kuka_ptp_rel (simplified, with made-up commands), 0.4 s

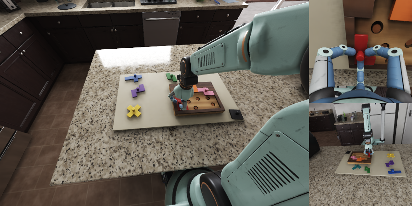R joints -4 3 123 -1 44 123, 349 26 49, 0 0 -100, -47 -88 0, 25, tips 0 -22 133, 17 10 132, -17 10 132. Torso joints 235. Base. Camera 44 202 554, 54 -6 -84, -11 -99 0

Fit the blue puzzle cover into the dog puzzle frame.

PTP_REL {A1 -0.23, A2 -1.10, A3 -1.14, A4 -0.01, A5 2.24, A6 -0.30}
GRIP(28.6)
SET_index({index_x -0.3, index_y 0.1, index_z 1.0})
